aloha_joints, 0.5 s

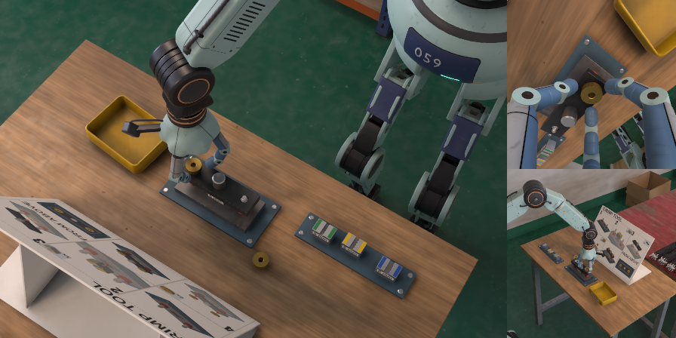R joints 25 46 84 5 43 144, 506 -248 83, 0 0 -100, -99 -14 0, 38, tips 0 -27 147, 23 13 146, -24 13 147. Torso joints 280. Base. Camera 996 180 1191, -42 -26 -87, -54 84 1
[0.439, 0.805, 1.465, 0.086, 0.753, 2.508, 0.27, 0.000, -0.027, 0.147, 0.023, 0.013, 0.146, -0.024, 0.013, 0.147, 0.280, 0.000, 0.000, 0.000]

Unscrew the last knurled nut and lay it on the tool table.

[0.437, 0.817, 1.463, 0.087, 0.743, 2.803, 0.07, 0.000, -0.017, 0.147, 0.014, 0.009, 0.147, -0.015, 0.009, 0.147, 0.280, 0.000, 0.000, 0.000]
